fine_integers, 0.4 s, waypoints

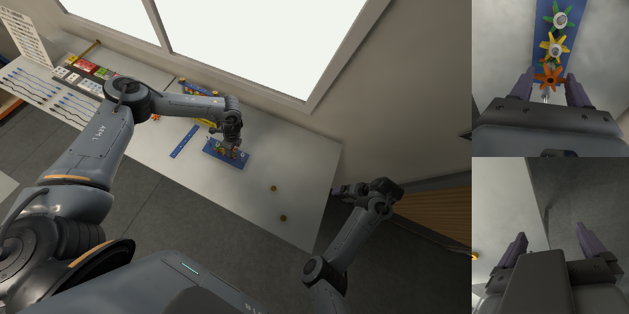R 526 -384 101, 0 0 -100, 0 -100 0, 94. L 495 198 120, 0 0 -100, 100 2 0, 57. Base. Head 28 69. Camera 210 26 849, 32 17 -93, 46 -89 0
52560,-38368,10136,31415,1,2,9400,49478,19810,12031,-22032,-22375,1,5720,0,0,0,4817,11998

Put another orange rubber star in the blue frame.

52537,-38400,10125,31415,0,2,9400,49539,19730,10504,-22038,-22377,9,5333,0,-1,-1,4814,11999
